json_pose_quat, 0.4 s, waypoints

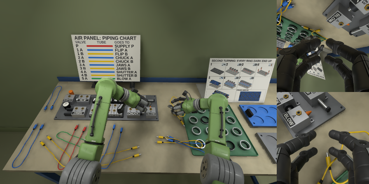R 620 -210 88, 44 60 -67, 80 -59 0, 21, tips 19 -19 147, 18 19 147, -18 18 147, -18 -19 147. L 560 -37 181, 24 -65 -72, 84 51 -18, 8, tips 18 12 147, 18 -12 147, -18 -12 146, -18 11 146. Base. Head 0 46. Camera 114 -1 735, 70 0 -72, 0 -100 0
{"right": {"position": [0.620, -0.210, 0.088], "rotation": [0.183, -0.815, -0.412, -0.364], "gripper": 0.021, "thumb": [0.019, -0.019, 0.147], "index": [0.018, 0.019, 0.147], "middle": [-0.018, 0.018, 0.147], "ring": [-0.018, -0.019, 0.147]}, "left": {"position": [0.560, -0.037, 0.181], "rotation": [0.274, 0.425, 0.825, -0.252], "gripper": 0.008, "thumb": [0.018, 0.012, 0.147], "index": [0.018, -0.012, 0.147], "middle": [-0.018, -0.012, 0.146], "ring": [-0.018, 0.011, 0.146]}, "base": [0.000, 0.000, 0.000], "head": [0.000, 0.798]}

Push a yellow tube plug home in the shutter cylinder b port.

{"right": {"position": [0.625, -0.221, 0.061], "rotation": [0.244, -0.754, -0.438, -0.423], "index": [0.018, 0.018, 0.147], "middle": [-0.018, 0.019, 0.147]}, "left": {"position": [0.560, -0.038, 0.181], "middle": [-0.018, -0.011, 0.146], "ring": [-0.018, 0.012, 0.147]}}
